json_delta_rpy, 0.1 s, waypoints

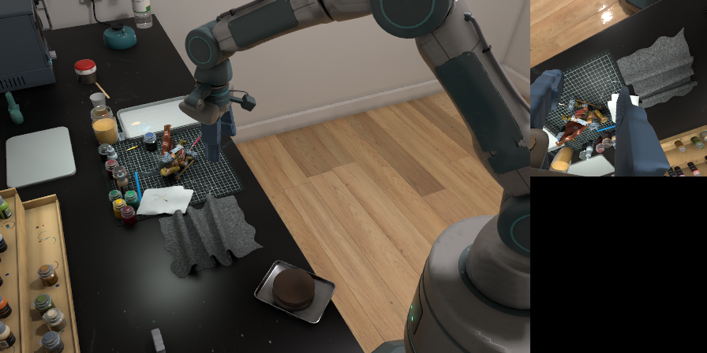R 649 -33 120, 2 8 -100, -7 99 8, 78. Camera 244 672 760, 28 -70 -66, -93 -38 0

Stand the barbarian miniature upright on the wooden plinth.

{"arm": {"position": {"x": 11.7, "y": -10.9, "z": 0.9}, "rotation": {"roll": -0.6, "pitch": 0.2, "yaw": 5.4}}}
